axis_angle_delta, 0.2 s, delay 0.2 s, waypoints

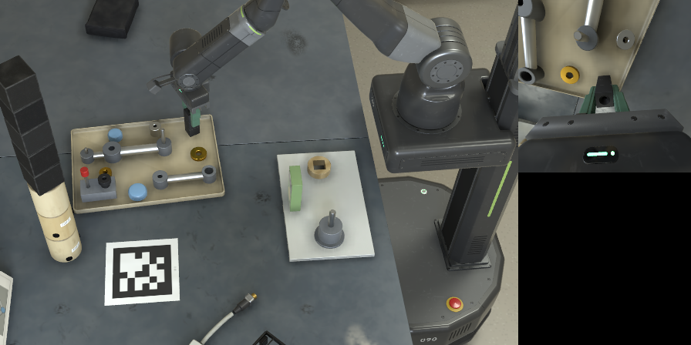R 620 -67 820, 0 0 -100, 43 -91 0, 28. Base. Camera 616 1306 2353, -7 -61 -79, -99 10 1

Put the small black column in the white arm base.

position: -2.9 1.3 4.0; rotation: 0.00 0.99 -0.15 0.1; gripper: 0.0
base: 0.0 0.0 0.0
